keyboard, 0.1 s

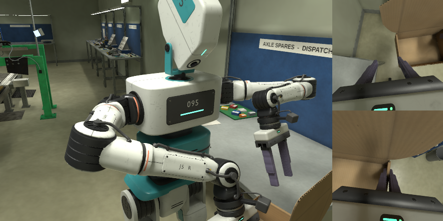R 192 567 411, 23 93 -30, -79 0 -61, 9. L 376 473 678, 23 93 -30, -78 0 -62, 75. Base. Camera 700, 0 34 94, 100 0 0

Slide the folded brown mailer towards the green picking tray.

R> x9 B 3 0 -2.3
